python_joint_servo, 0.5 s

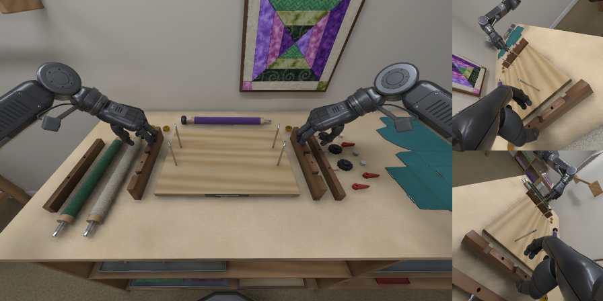R joints 93 56 -72 83 115 -78 -67, 546 -270 106, 18 0 -98, 1 100 0, 50, tips 15 15 124, 24 80 125, 7 80 125, -10 40 66, -21 39 60. L joints 91 55 -69 83 113 -79 -66, 547 263 106, 17 0 -98, 1 100 0, 46, tips 15 -16 125, 24 -77 126, 6 -77 126, -10 -40 66, -21 -39 59. Torso joints 195. Base. Head 0 36. Camera 155 0 461, 71 0 -71, 0 -100 0
right.servo_j([1.627, 0.983, -1.260, 1.449, 2.003, -1.362, -1.169])
right.gripper.move(0.050)
right.move_thumb(0.015, 0.015, 0.124)
right.move_index(0.024, 0.080, 0.125)
right.move_middle(0.007, 0.080, 0.125)
right.move_ring(-0.010, 0.040, 0.066)
right.move_little(-0.021, 0.039, 0.060)
left.servo_j([1.596, 0.958, -1.210, 1.445, 1.974, -1.387, -1.159])
left.gripper.move(0.046)
left.move_thumb(0.015, -0.016, 0.125)
left.move_index(0.024, -0.077, 0.126)
left.move_middle(0.006, -0.077, 0.126)
left.move_ring(-0.010, -0.040, 0.066)
left.move_little(-0.021, -0.039, 0.059)
torso.move(0.195)
base.move(0.000, 0.000, 0.000)
head.move(-0.001, 0.634)

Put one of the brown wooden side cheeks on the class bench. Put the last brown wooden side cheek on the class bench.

right.servo_j([1.801, 1.144, -1.192, 1.503, 2.112, -1.604, -1.118])
right.gripper.move(0.070)
right.move_thumb(0.015, 0.005, 0.124)
right.move_index(0.024, 0.089, 0.125)
right.move_middle(0.007, 0.089, 0.125)
right.move_little(-0.021, 0.039, 0.059)
left.servo_j([1.749, 1.115, -1.117, 1.495, 2.083, -1.632, -1.107])
left.gripper.move(0.070)
left.move_thumb(0.015, -0.004, 0.125)
left.move_index(0.024, -0.089, 0.126)
left.move_middle(0.006, -0.090, 0.126)
left.move_little(-0.021, -0.040, 0.059)
